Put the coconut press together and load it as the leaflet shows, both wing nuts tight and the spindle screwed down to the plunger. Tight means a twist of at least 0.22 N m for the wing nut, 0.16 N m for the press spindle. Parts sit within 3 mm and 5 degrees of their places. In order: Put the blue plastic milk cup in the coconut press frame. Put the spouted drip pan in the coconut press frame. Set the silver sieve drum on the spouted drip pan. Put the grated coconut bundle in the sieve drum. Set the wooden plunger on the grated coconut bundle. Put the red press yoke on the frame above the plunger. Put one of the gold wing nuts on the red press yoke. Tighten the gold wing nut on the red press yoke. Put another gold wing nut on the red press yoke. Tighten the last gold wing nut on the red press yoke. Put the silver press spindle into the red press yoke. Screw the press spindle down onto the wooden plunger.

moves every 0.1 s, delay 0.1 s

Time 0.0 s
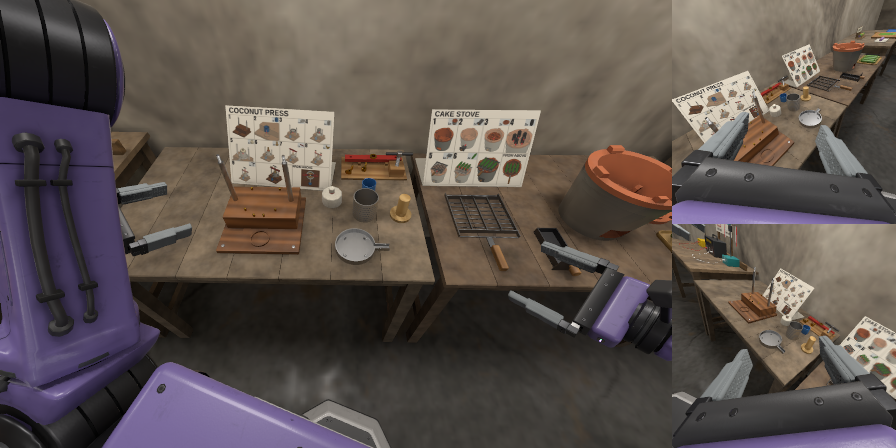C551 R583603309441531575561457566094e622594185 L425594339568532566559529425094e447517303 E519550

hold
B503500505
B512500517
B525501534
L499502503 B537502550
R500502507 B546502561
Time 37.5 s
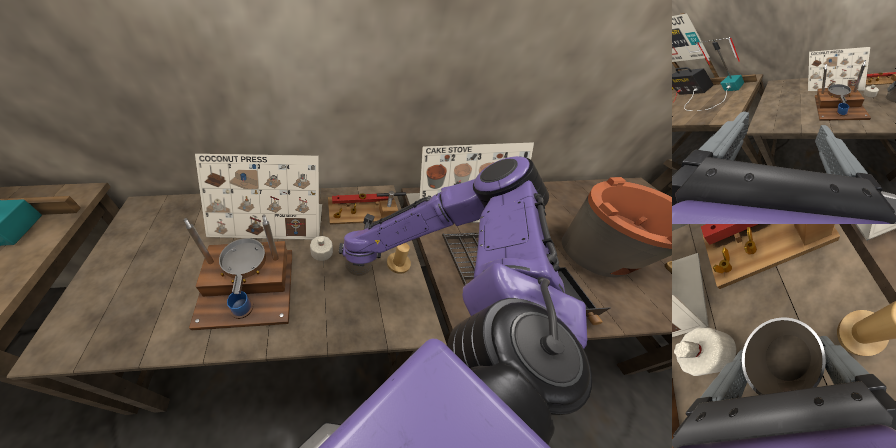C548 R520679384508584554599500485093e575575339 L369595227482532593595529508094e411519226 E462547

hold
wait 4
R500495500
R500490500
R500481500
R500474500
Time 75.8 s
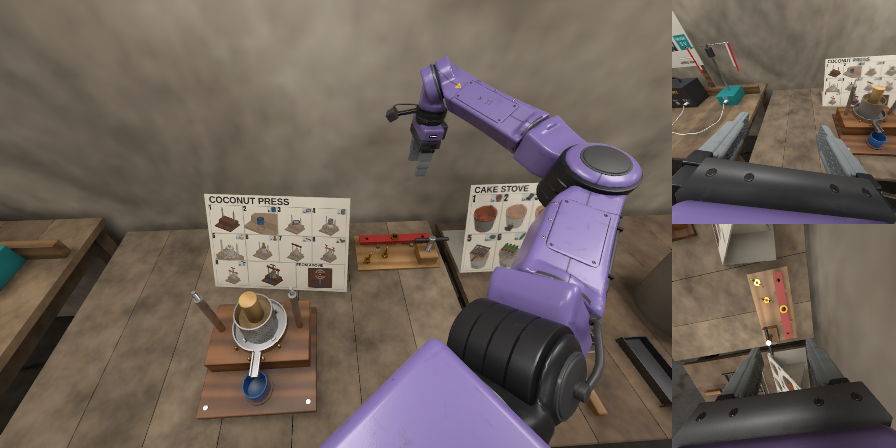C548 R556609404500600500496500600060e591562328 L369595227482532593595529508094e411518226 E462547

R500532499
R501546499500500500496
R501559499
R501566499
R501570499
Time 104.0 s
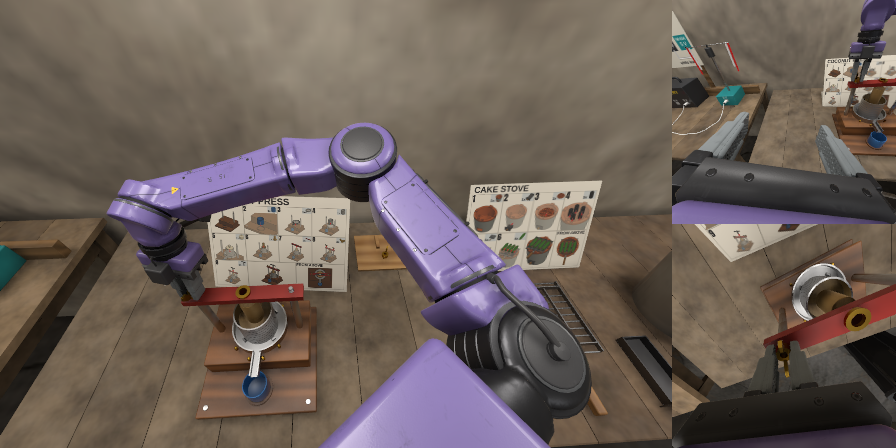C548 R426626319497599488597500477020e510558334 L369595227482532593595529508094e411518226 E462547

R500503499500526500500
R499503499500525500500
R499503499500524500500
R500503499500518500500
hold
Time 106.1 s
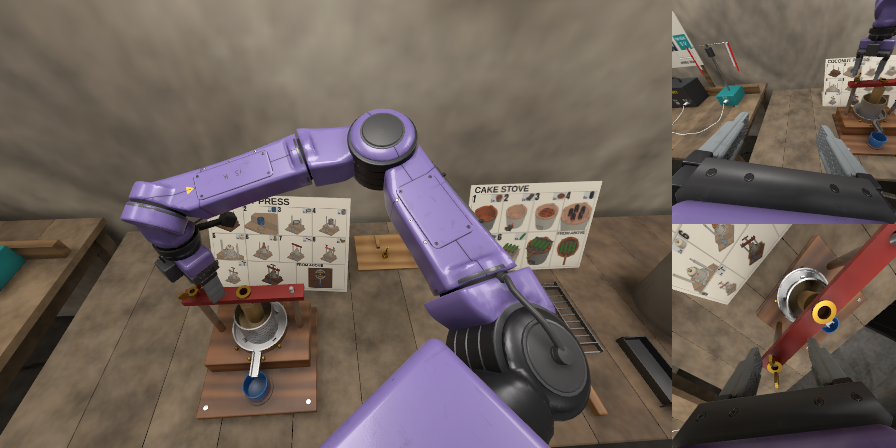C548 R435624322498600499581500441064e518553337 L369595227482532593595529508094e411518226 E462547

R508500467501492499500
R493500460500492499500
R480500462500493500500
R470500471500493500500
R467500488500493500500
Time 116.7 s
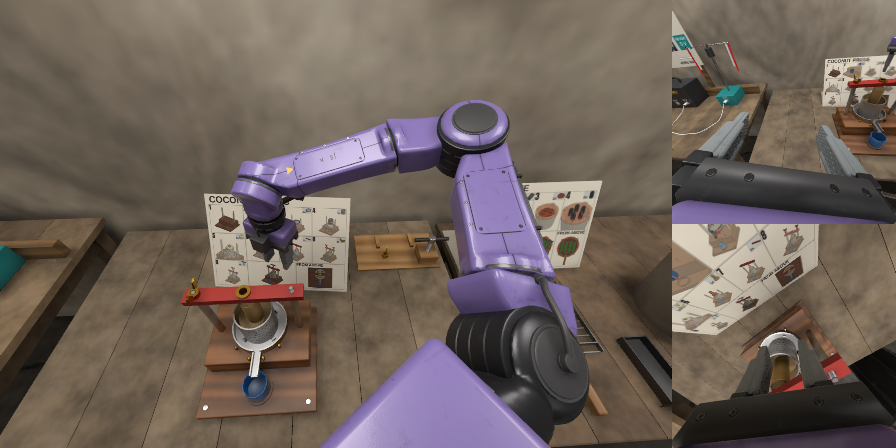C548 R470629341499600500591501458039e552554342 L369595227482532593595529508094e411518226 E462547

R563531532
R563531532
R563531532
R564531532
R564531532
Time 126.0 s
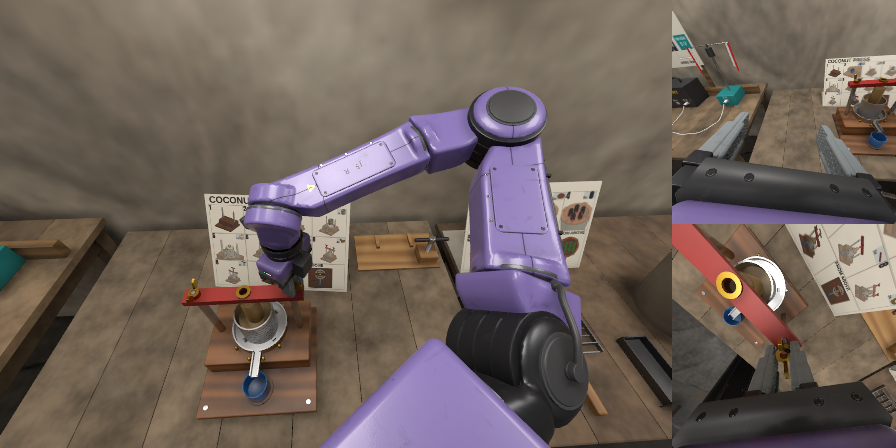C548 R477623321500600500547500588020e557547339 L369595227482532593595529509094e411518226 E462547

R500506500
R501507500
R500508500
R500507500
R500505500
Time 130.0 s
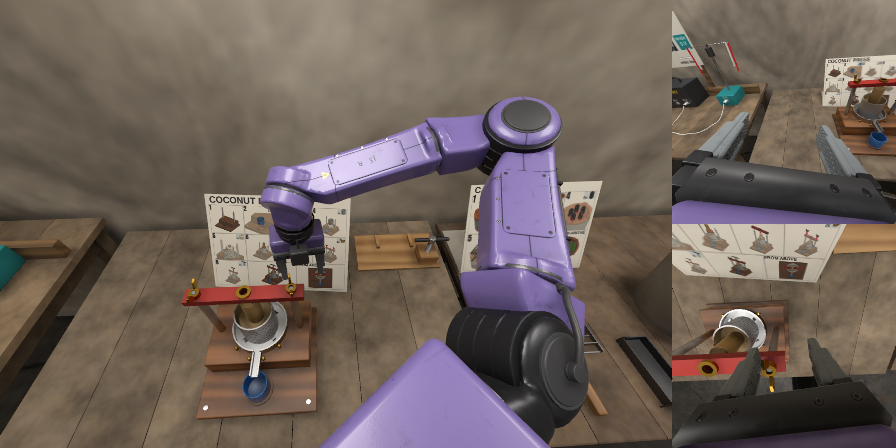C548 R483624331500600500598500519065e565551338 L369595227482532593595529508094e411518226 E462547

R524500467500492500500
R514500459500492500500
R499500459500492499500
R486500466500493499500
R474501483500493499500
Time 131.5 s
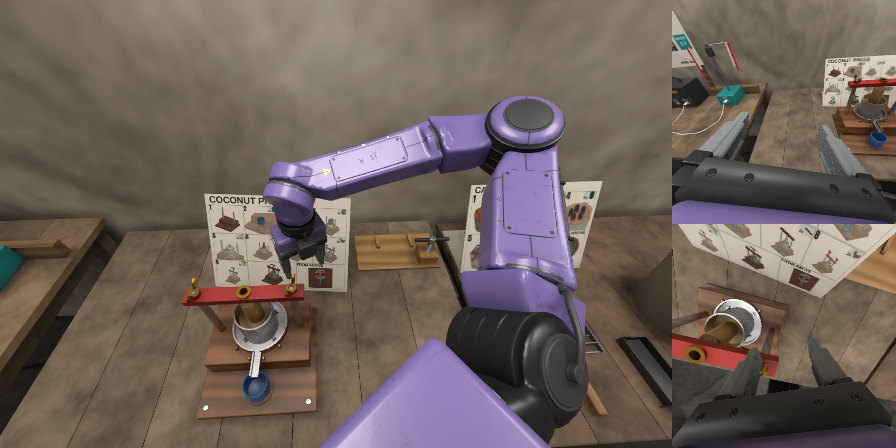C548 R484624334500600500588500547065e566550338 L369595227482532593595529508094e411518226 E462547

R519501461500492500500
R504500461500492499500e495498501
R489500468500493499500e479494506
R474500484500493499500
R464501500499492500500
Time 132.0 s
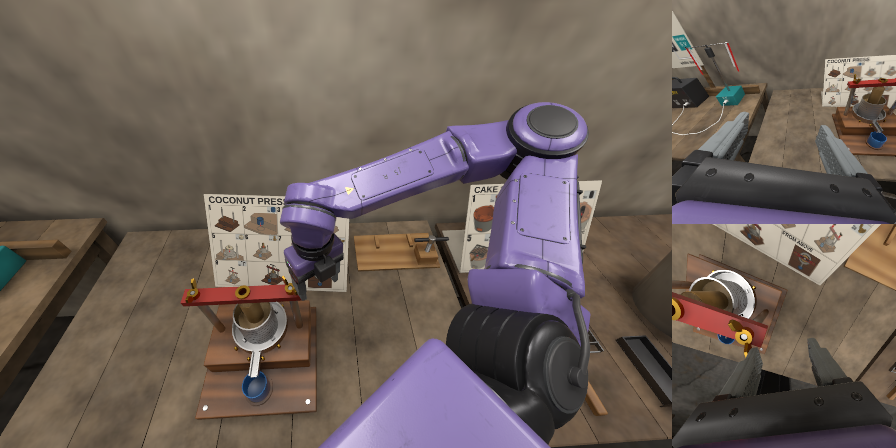C548 R490624321500600501583500556064e570551337 L369595227482532593595529508094e411518226 E462547

R461501518499492500500
R465501531499492500500
R476500540500493501500
R490500542500493501500
R508500534501493501500
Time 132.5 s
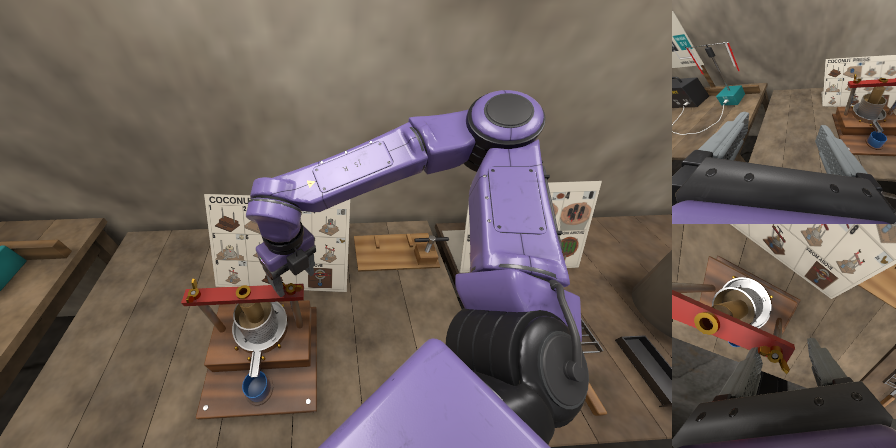C548 R477624327501600500576500565065e557549340 L369596227482532593595529509094e411519226 E462547

R524500522501493501500
R534500504501493500500
R538500487500493500500
R533500473500492500500
R524500464500492500500
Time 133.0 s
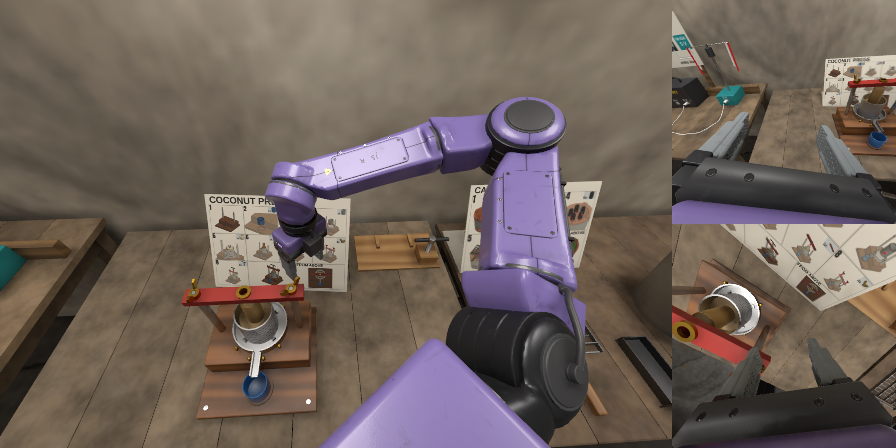C548 R485625334500600500570500571065e567551338 L369596227482532593595529508094e411519226 E462547

R507500464500492499500
R490500469500492499500
R472501483499493499500
R462501497499492500500
R460500514499493500500
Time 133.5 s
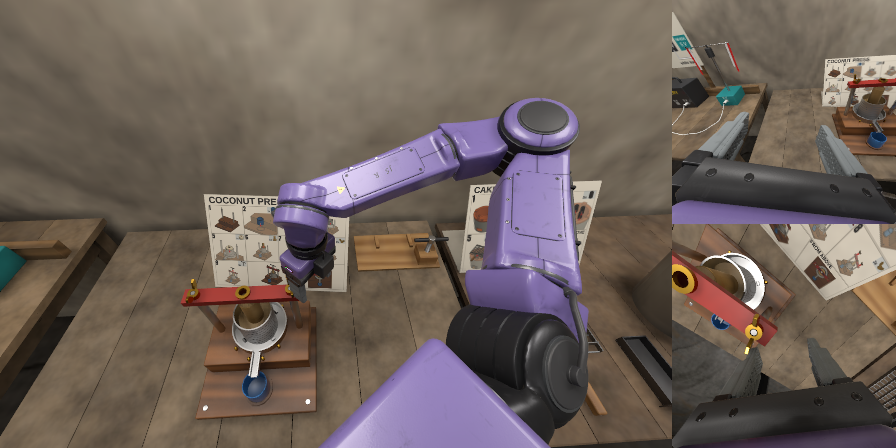C548 R487625322500600501562499578064e566550338 L369595227482532593595529508094e410519226 E462547

R465500524500493500500
R476500523500495501500
hold
hold
hold
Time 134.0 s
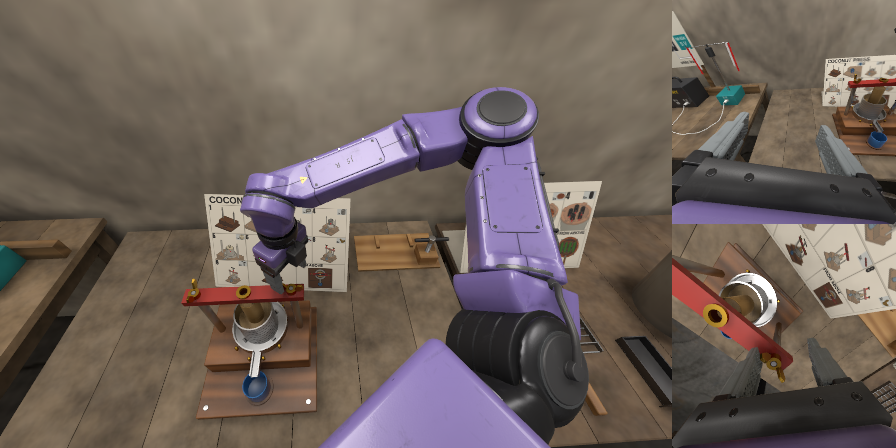C548 R475625329500600500555500583065e555548340 L369596227482532593595529509094e411519226 E462547

hold
hold
hold
R501500495
R503501490500499500478
R505502481500498500500
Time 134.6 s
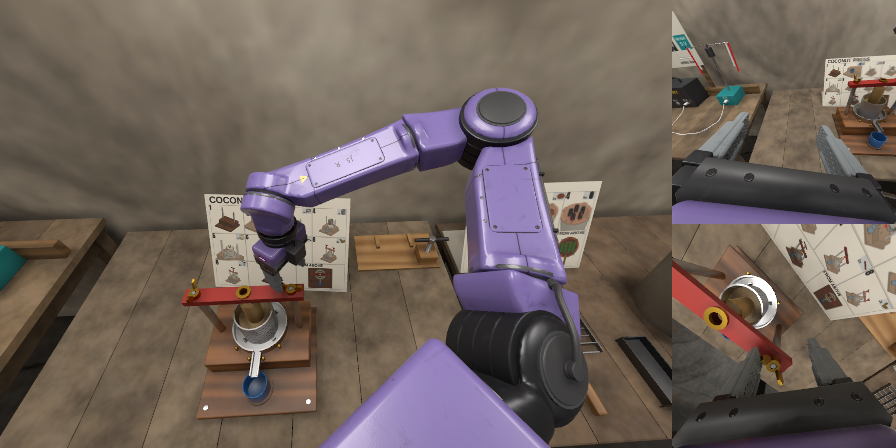C548 R475625329500600500555500584065e555548340 L369596227482532593595529508094e411519226 E462547

R507504477500497499500
R506507480
R503509488
R501508495
hold
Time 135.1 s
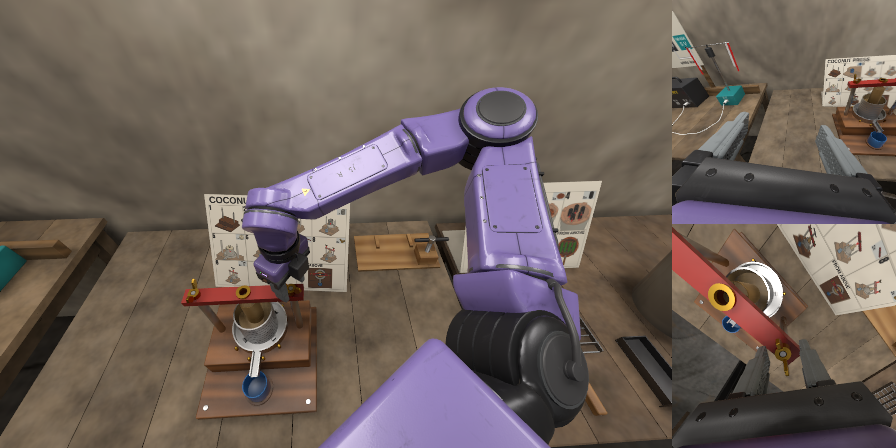C548 R476627322500600500553500585043e555548340 L369596227482532593595529508094e411519226 E462547

hold
hold
R500500500500500500460
R500500500500500500460
R500500500500500500479
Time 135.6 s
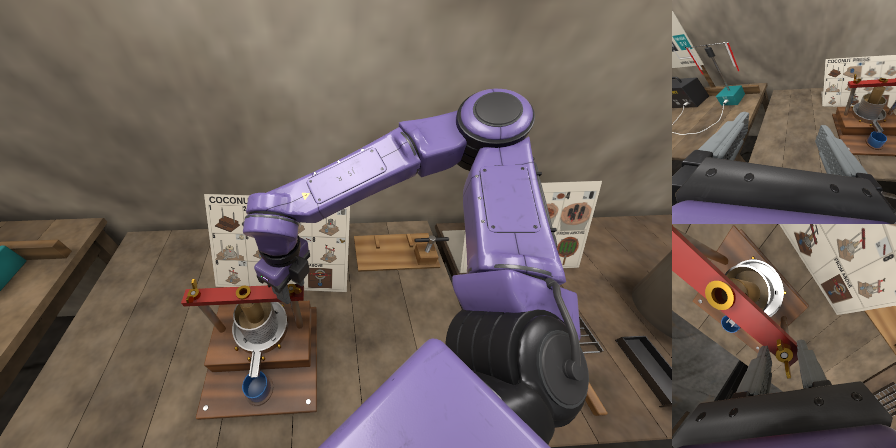C548 R476628322500600500553500585022e554548340 L369596227482532593595529508094e411519226 E462547

hold
R500500500500503500500
R500500500500517500500
R500500500500534500500
R500500500500548500500
R500500500500554500500
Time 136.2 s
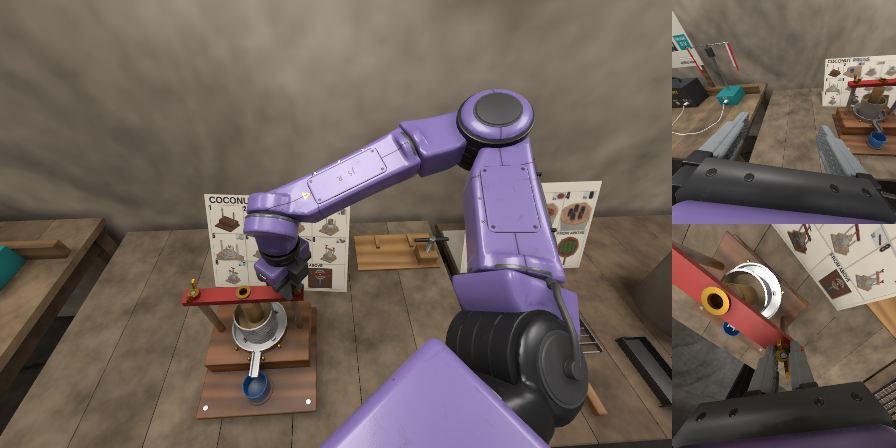C548 R476628322500600500564500577020e555549340 L369596227482532593595529508094e411519226 E462547

R500500500500557500500
R500500500500555500500
R500500500501541500500
R500500500501524500500
hold
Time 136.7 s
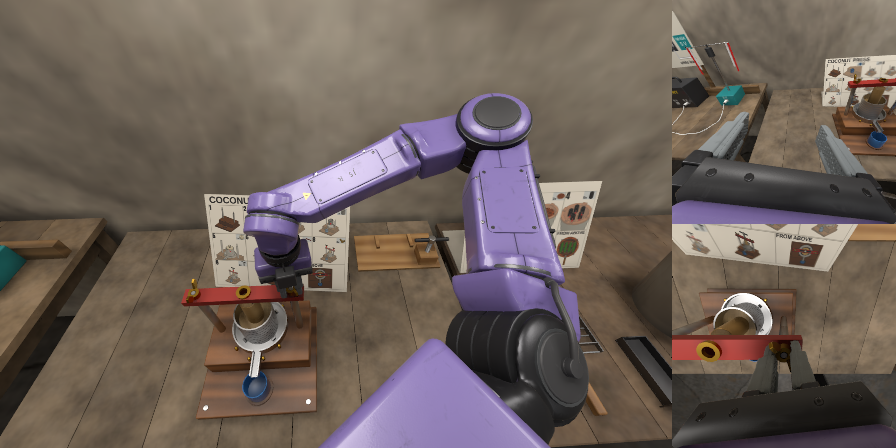C548 R476628322500600500598500518021e555550341 L369596227482532593595529508094e411519226 E462547

hold
hold
R500500500500503500500
R500500500500503500523
hold
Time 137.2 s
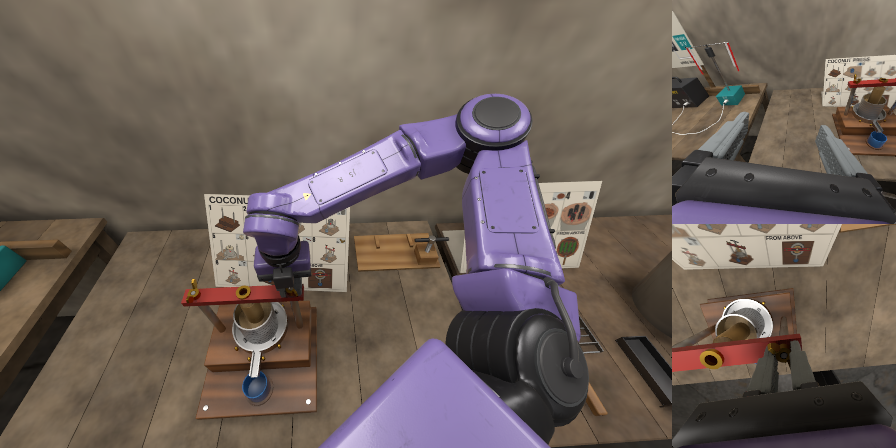C548 R476628322500600500599500511021e555550341 L369596227482532593595529508094e411519226 E462547

hold
hold
R500496500
R500488499
R502477501500499500500
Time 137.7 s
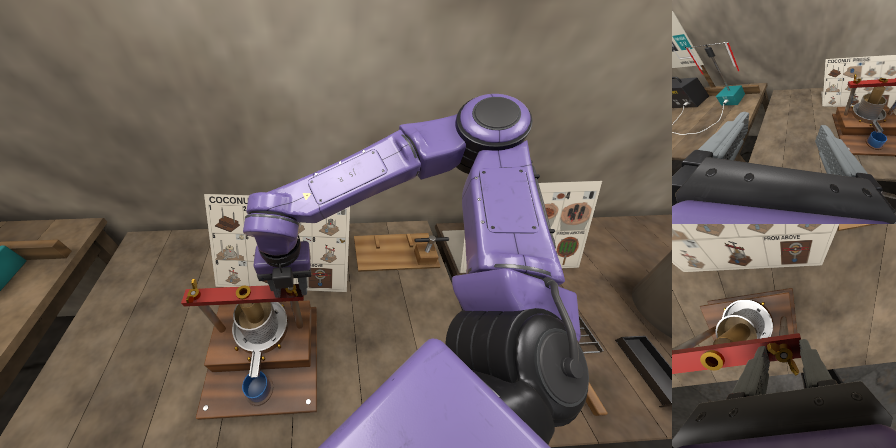C548 R476628322500600500600500509044e555550341 L369596227482532593595529508094e411519226 E462547

R507465504500497500500
R517460511500493500500
R532462520500487500500
R546468529500482500500
R555473535500478500500
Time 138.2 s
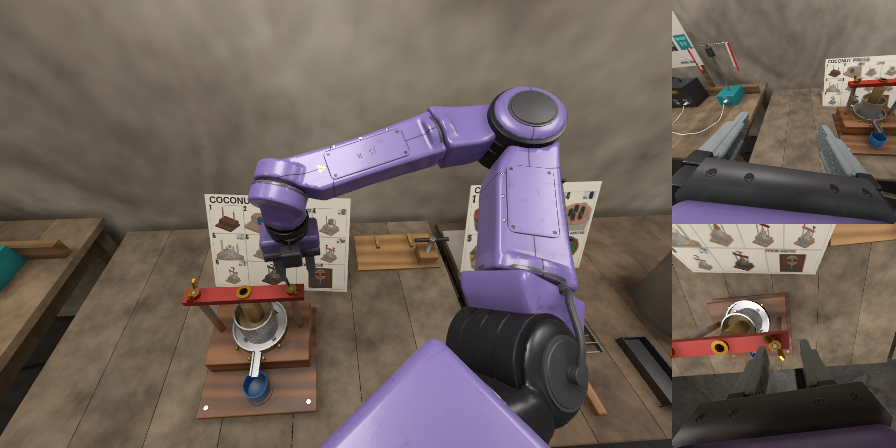C548 R483614326500600500599500517044e563547338 L369596227482532593595529508094e411519226 E462547

R559479537500476500500
R560486537500475499500
R560494537500475499500
R559503537500475498500
R558513537500475499500
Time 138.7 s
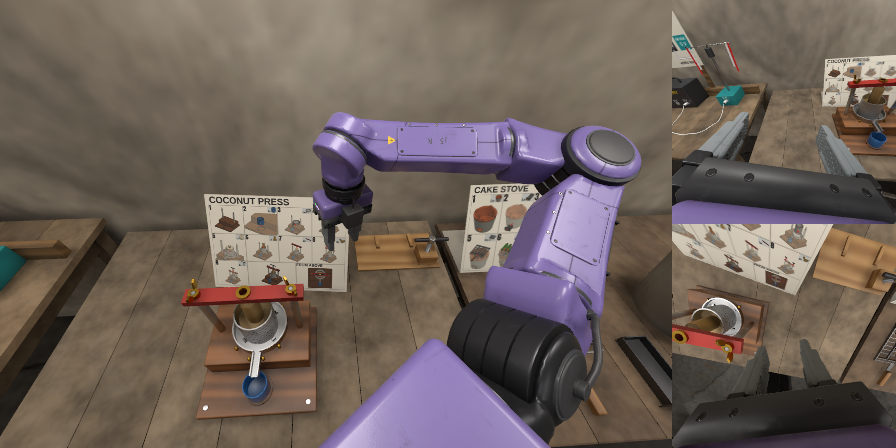C548 R505608340499600500588501547044e587556330 L369596227482532593595529508094e411519226 E462547

R558523536500475498500
R557530536500475499504
R557534536500476499500
R557536536501476499497
R558537536501476498500
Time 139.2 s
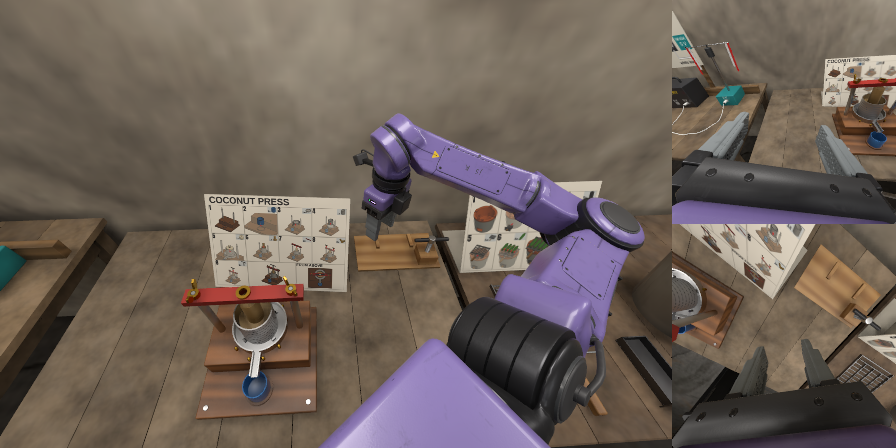C548 R527617354498600500568501574048e600580319 L369595227482532593595529508094e411519226 E462547

R558538536501475498500
R558538536501475498500
R558538536501475498500
R558538536501476498500
R559537536501476499500
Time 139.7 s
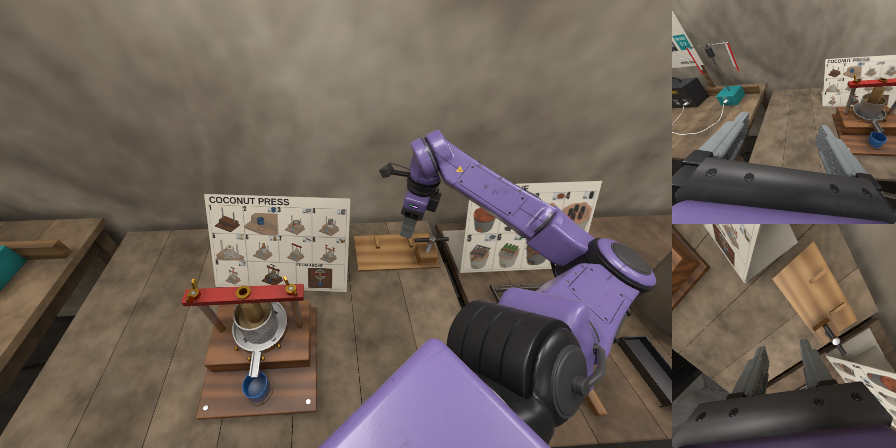C548 R549631368499600500540500592045e606592308 L369596227482532593595529508094e411519226 E462547

R559537537501475499500
R557536536501476499500
R555536534501477499500
R548534530500480499500
R538531524501484499500
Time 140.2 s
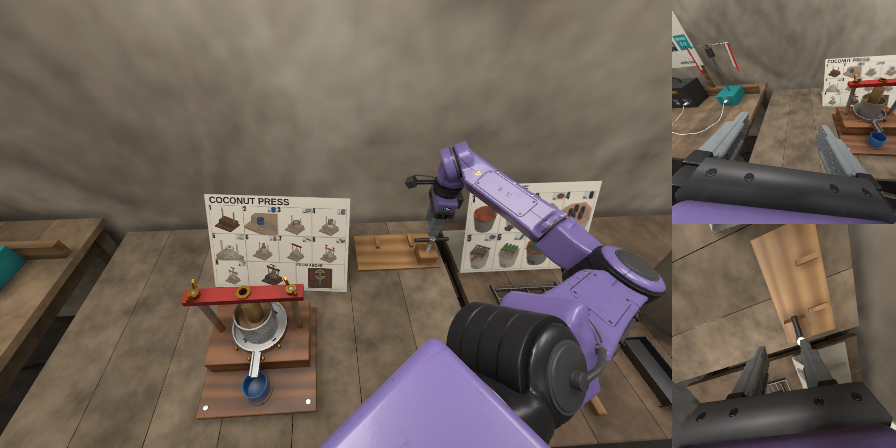C548 R571645381499600500509500600045e607593305 L369596227482532593595529508094e411519226 E462547

R527527517501489499500
R516523509501493499500
R508518504
R503513502
R501508501
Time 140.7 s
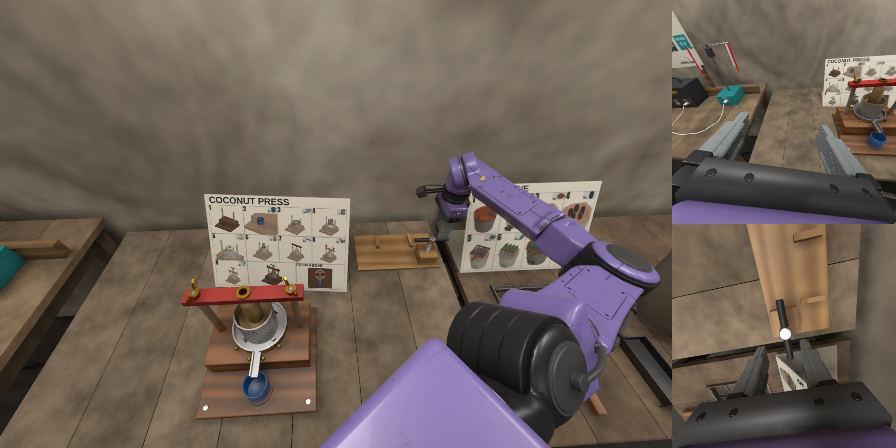C548 R580655386500600500495500600045e607593307 L369596227482532593595529508094e411519226 E462547

R500505500
hold
hold
hold
R498505501
R496511501
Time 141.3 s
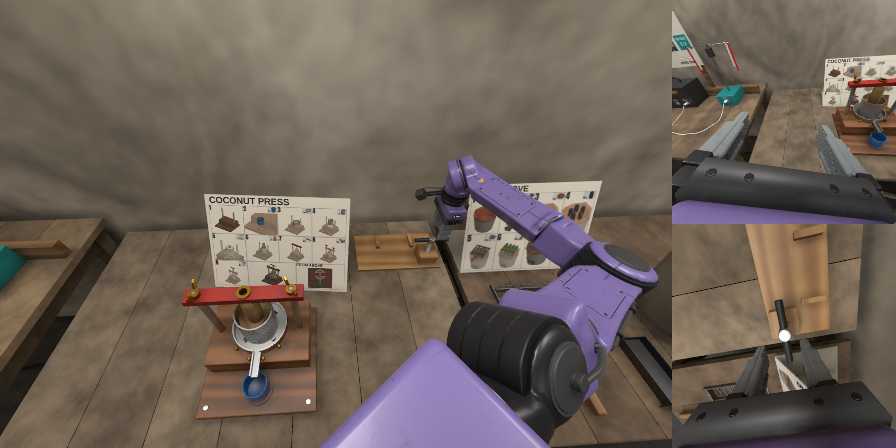C548 R580657387500600500495500600045e606593307 L369596227482532593595529508094e411519226 E462547

R493519502500501500500
R492525502
R494527501
R497526501
R499522500
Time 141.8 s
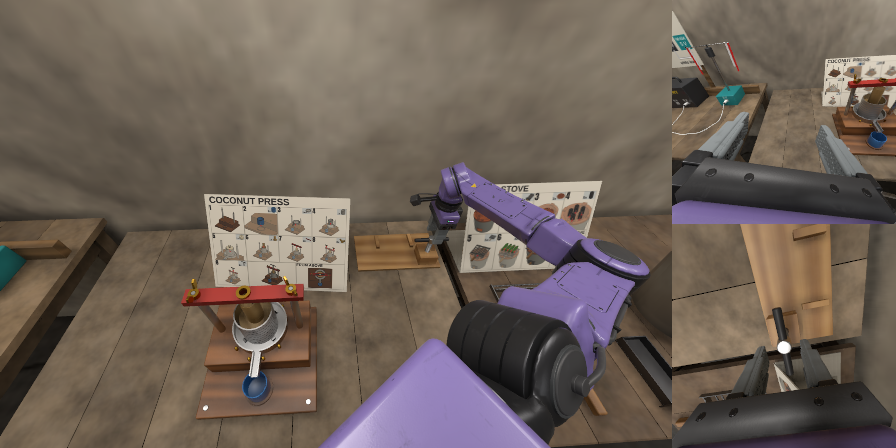C548 R578664387500600500496500600045e605593309 L369596227482532593595529508094e411519226 E462547

R500518500
R500512500
hold
hold
hold
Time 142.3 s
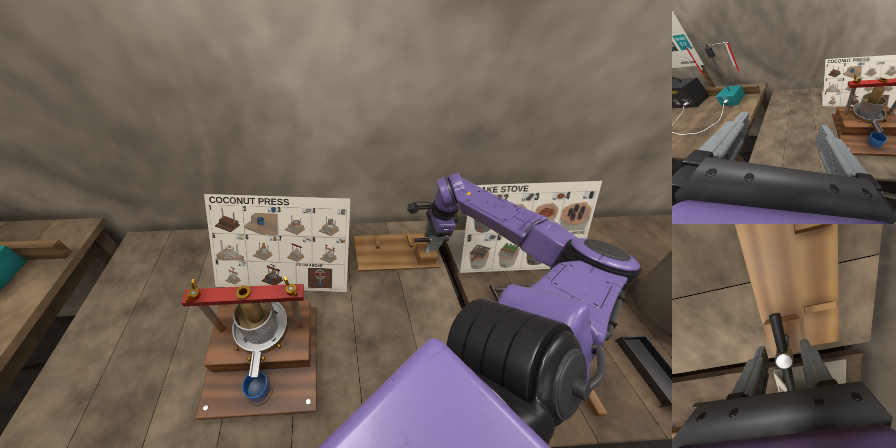C548 R577671387500600500496500600045e604594311 L369596227482532593595529508094e411519226 E462547

R500500500500500500460
R500500500500500500460
R500500500500500500461
hold
hold
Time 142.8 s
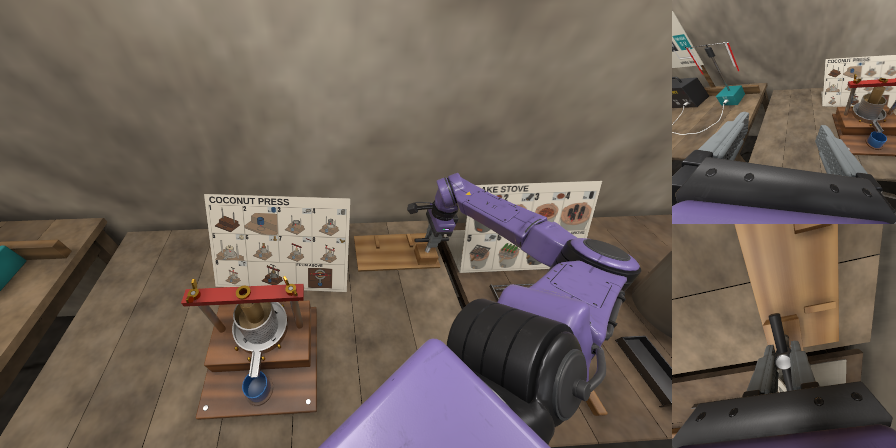C548 R577671387500600500496500600021e604594311 L369596227482532593595529508094e411519226 E462547

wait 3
R500496500
R500492500
R500482500
R499474500
R499467499
R499466499
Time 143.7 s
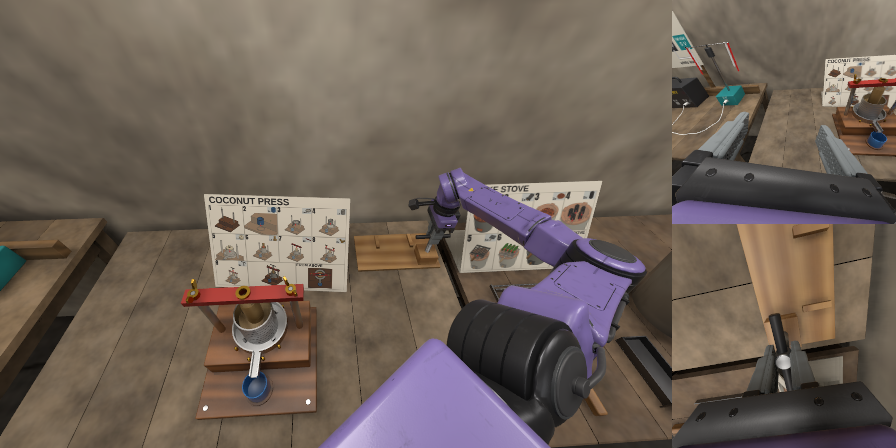C548 R577666387500600500496500600021e605593310 L369595227482532593595529508094e411519226 E462547

R500471499
R500479500
R500488500
hold
hold
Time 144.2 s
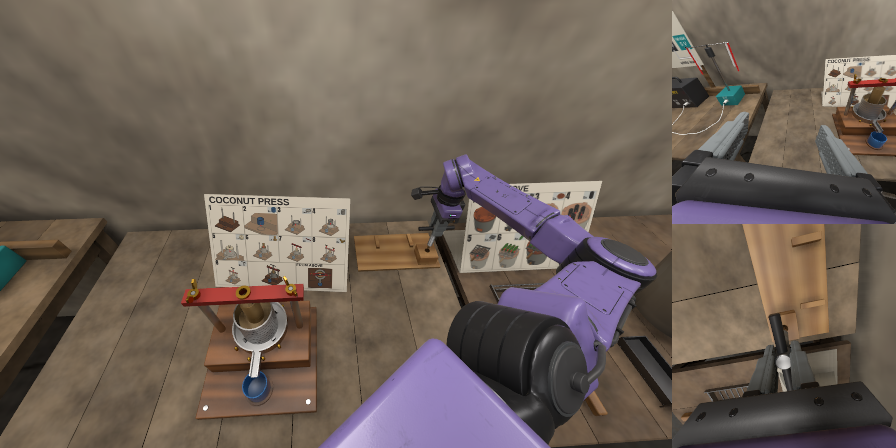C548 R577656387500600500496500600021e606592309 L369595227482532593595529508094e411519226 E462547

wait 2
R495495496
R487490492
R474481484
R462473477
R453466472
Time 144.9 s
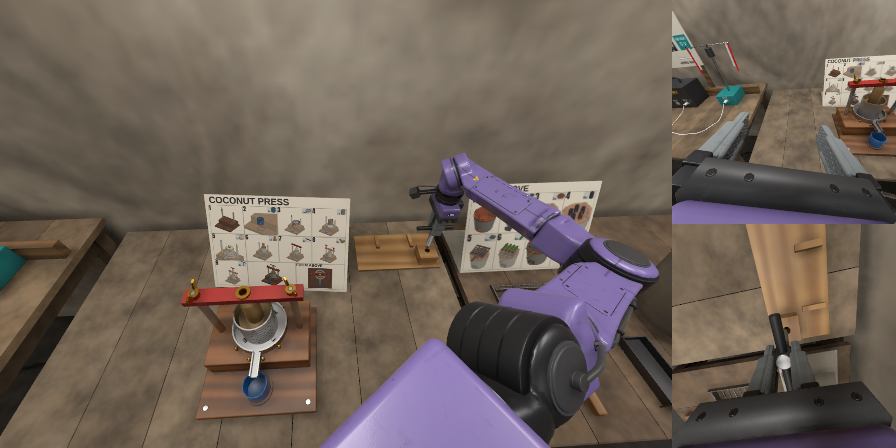C548 R574654385500600500496500600021e606592308 L369595227482532593595529508094e411519226 E462547

R448463468
R445461467
R444461466
R444461466
R444460466
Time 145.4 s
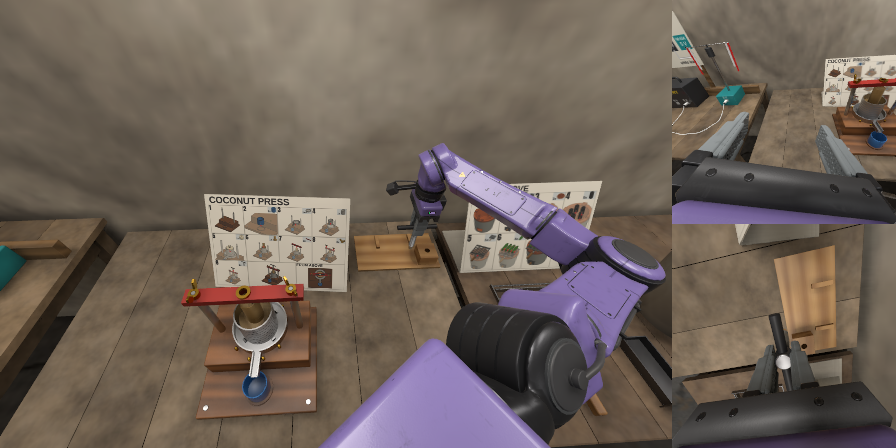C548 R554640374500600501496499600021e607590308 L369596227482532593595529508094e411519226 E462547

R444460466
R444460466
R444460465
R444460466
R444460465
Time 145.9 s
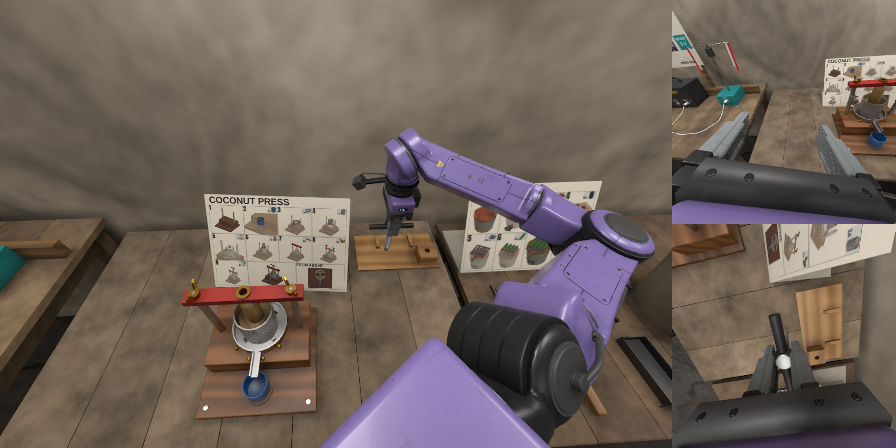C548 R532625361500600501496499600021e603582317 L369596227482532593595529509094e411519226 E462547

R444461466
R444461466
R444461466
R444461466
R443463465
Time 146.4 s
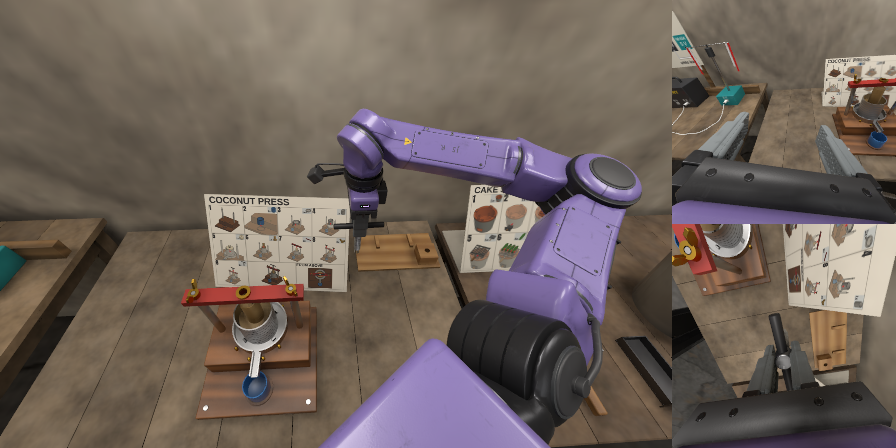C548 R511610348501600500496500600021e591564328 L369596227482532593595529509094e411519226 E462547

R442467464
R441473464
R439479463
R438485462
R436490461
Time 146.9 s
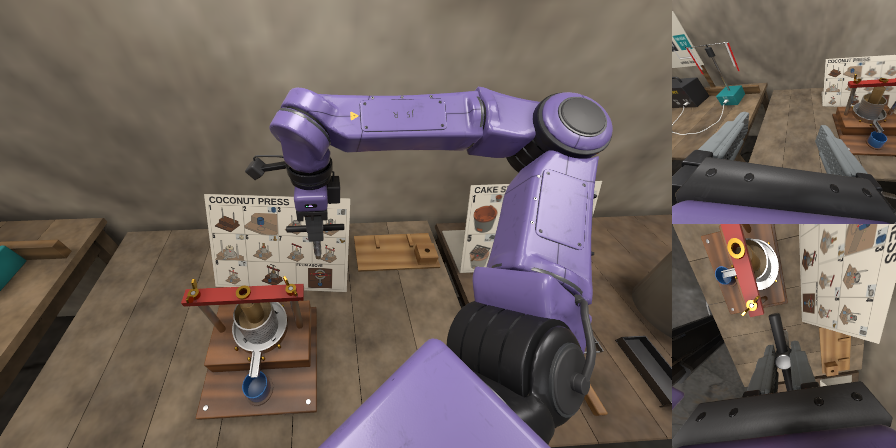C548 R488598335501600500496500600021e572546334 L369596227482532593595529509094e411519226 E462547

R435495461
R435499461
R438502463
R450508470
R464514478
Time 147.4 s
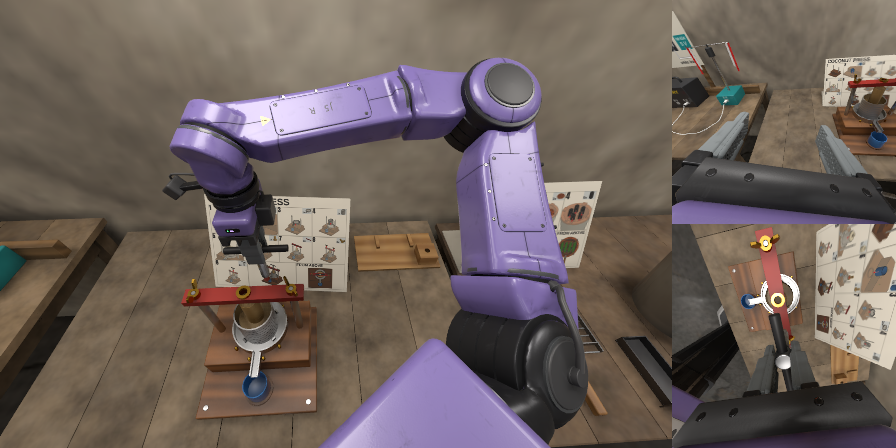C548 R463596320501600500496500600021e545538336 L369596227482532593595529509094e411519226 E462547

R480516488
R491515495
hold
R499505499
hold
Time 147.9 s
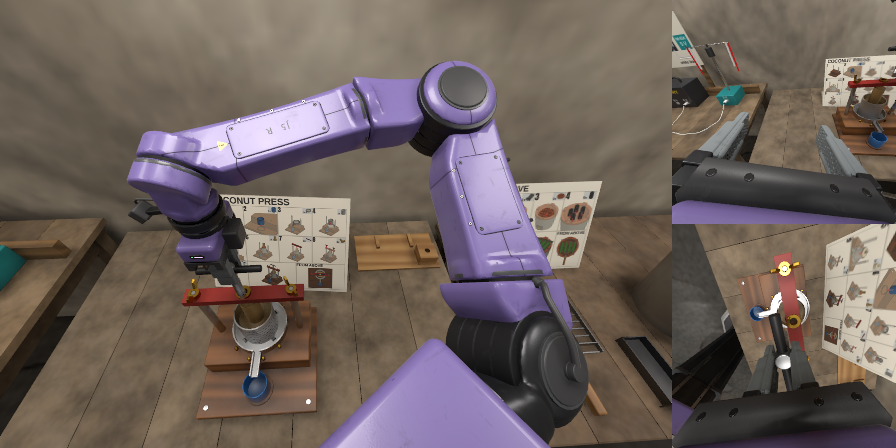C548 R454602315500600500496500600021e535539335 L369596227482532593595529508094e411519226 E462547

hold
R500499500
hold
hold
hold
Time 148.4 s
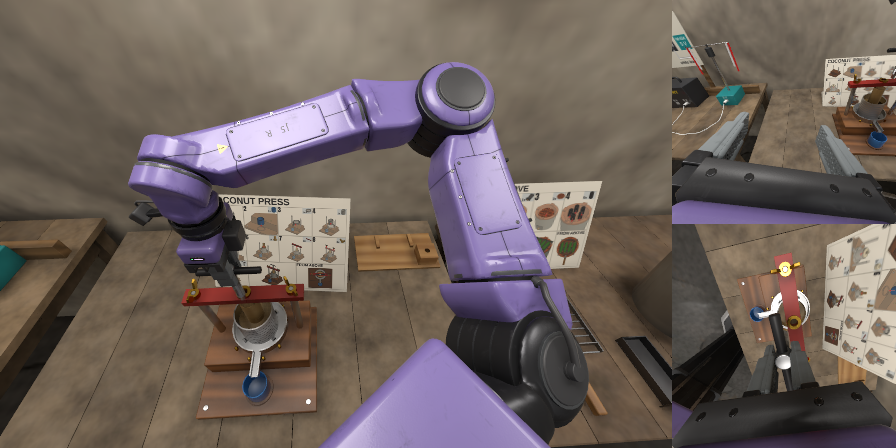C548 R454602315500600500496500600021e535539336 L369596227482532593595529508094e411519226 E462547

R498501505
R496503511
R494505516
R493506518
R495505513
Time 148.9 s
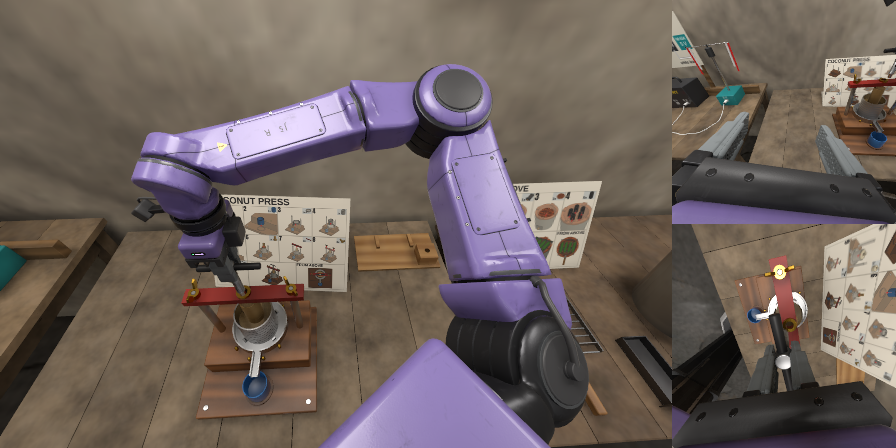C548 R453603318500600500496500600021e535540336 L369596227482532593595529508094e411519226 E462547

R497504507
R499505502
R500507500
R500509500
R500511500
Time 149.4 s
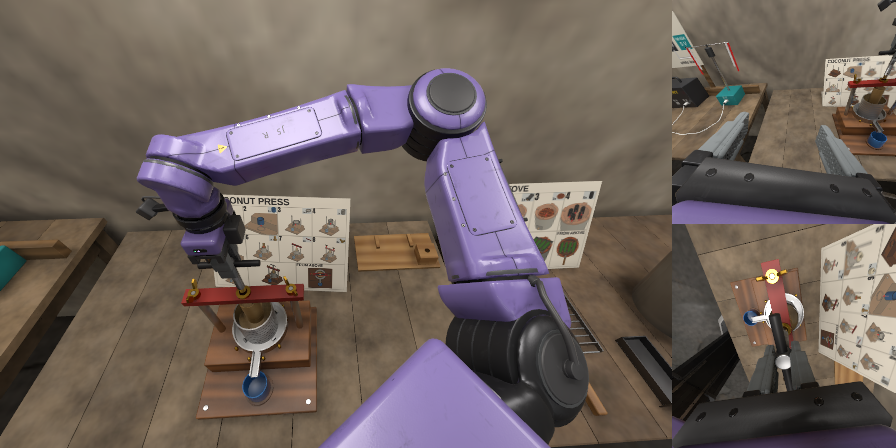C548 R452606321500600500496500600021e534541336 L369596227482532593595529508094e411519226 E462547

R501511500
R501511500
R501508500
R500506500
hold
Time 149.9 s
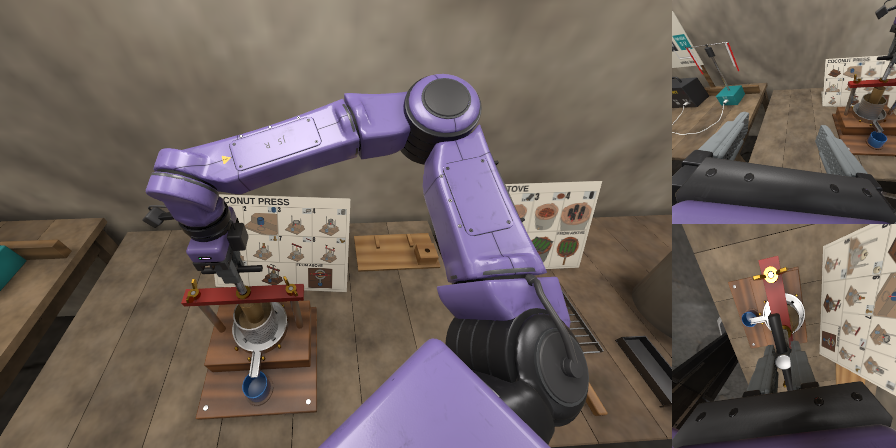C548 R452610321500600500496500600022e533543337 L369596227482532593595529508094e411519226 E462547

hold
hold
hold
R501502500500523500500
R501502500500546500500
R501503500500565500500
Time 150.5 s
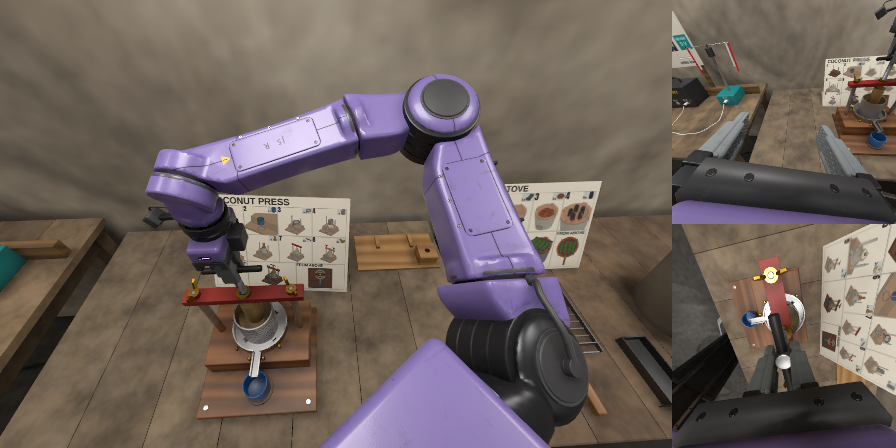C548 R452610321500600500500500600021e533543337 L369596227482532593595529508094e411519226 E462547

R501503500500573500500
R501503500500575500500
R501503500500573500500
R501502500500554500500
R501503500500531500540
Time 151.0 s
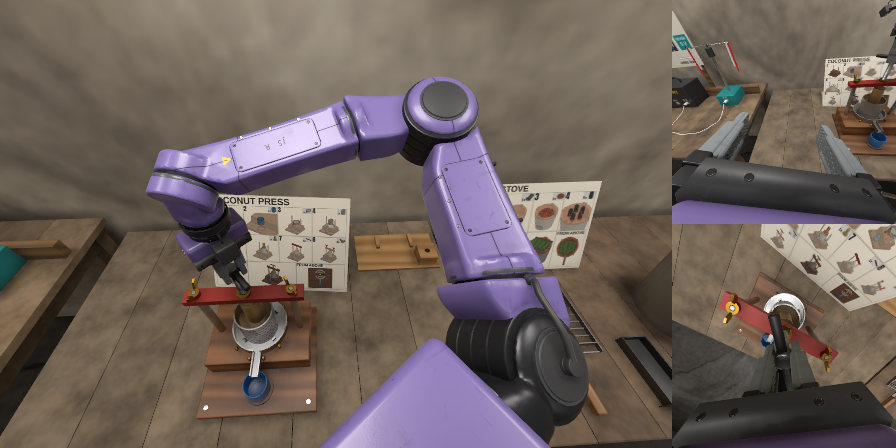C548 R452610321500600500580500560021e533544338 L369596227482532593595529508094e411519226 E462547

R501503501500513500540
R500502501500504500540
R500500500500501500533
hold
hold
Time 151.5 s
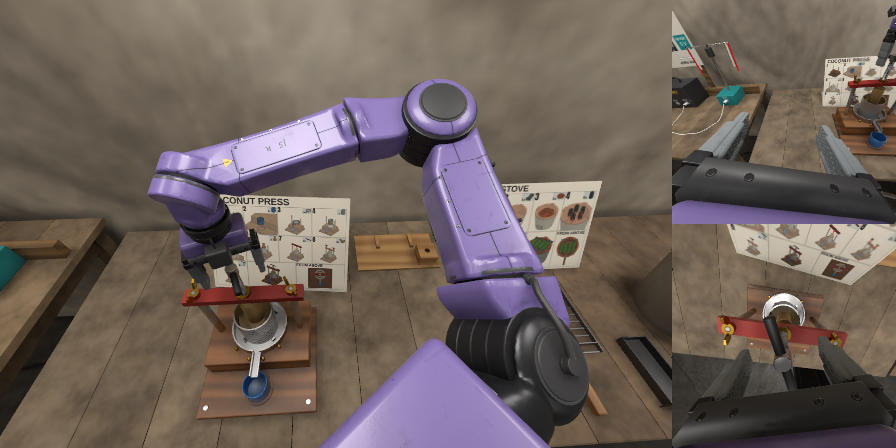C548 R452611321500600500593500536094e533545338 L369595227482532593595529508094e411519226 E462547

R501499502
R503497512500499500500
R507494524500498500500
R509492533500497500500
R512492536500496500500
